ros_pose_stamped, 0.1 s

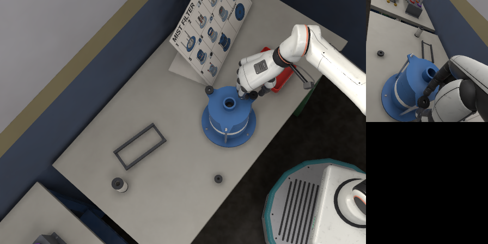R 504 -225 1054, 0 0 -100, 87 50 0, 17, tips 22 40 177, 22 93 179, 9 62 105, -14 57 94, -30 55 85. Camera 474 298 2308, 18 -27 -95, -95 -29 -9
pose: {position: {x: 0.5041, y: -0.2247, z: 1.0541}, orientation: {x: -0.500, y: -0.866, z: 0.002, w: 0.001}}
gripper: {position: 0.0167}
thumb: {thumb_x: 0.0216, thumb_y: 0.0398, thumb_z: 0.1769}
index: {index_x: 0.0218, index_y: 0.0934, index_z: 0.1787}
middle: {middle_x: 0.0089, middle_y: 0.0620, middle_z: 0.1053}
ring: {ring_x: -0.0143, ring_y: 0.0571, ring_z: 0.0939}
little: {little_x: -0.0299, little_y: 0.0553, little_z: 0.0847}

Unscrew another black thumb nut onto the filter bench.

pose: {position: {x: 0.5046, y: -0.2245, z: 1.0552}, orientation: {x: -0.572, y: -0.820, z: 0.006, w: -0.006}}
thumb: {thumb_x: 0.0215, thumb_y: 0.0392, thumb_z: 0.1769}
index: {index_x: 0.0211, index_y: 0.0930, index_z: 0.1786}
middle: {middle_x: 0.0087, middle_y: 0.0622, middle_z: 0.1055}
ring: {ring_x: -0.0144, ring_y: 0.0572, ring_z: 0.0940}
little: {little_x: -0.0304, little_y: 0.0554, little_z: 0.0841}
